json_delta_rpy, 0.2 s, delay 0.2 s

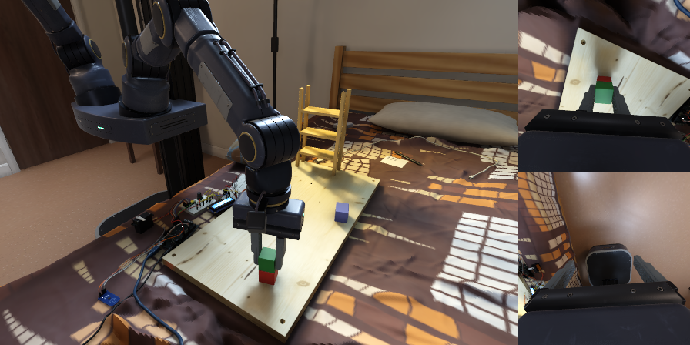R 445 22 304, 0 0 -100, 0 -100 0, 110. L 269 761 66, 0 0 -100, 30 -96 0, 29. Camera 578 958 425, -73 -51 -45, -57 82 -1

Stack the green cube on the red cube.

{"left": {"grip": 0.56}}
